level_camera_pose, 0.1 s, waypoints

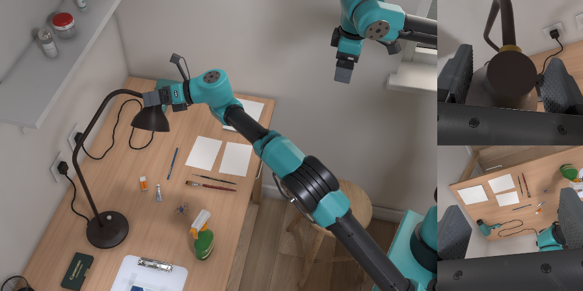R 296 861 961, 0 100 0, -36 0 -93, 94. L -223 1022 1013, -97 25 3, 20 69 70, 72. Camera 1551, -3 77 63, 100 3 0
R574715490500600500464500407094 L444755503403525503520569570072

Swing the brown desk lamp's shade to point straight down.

L444755503403525503520569570066
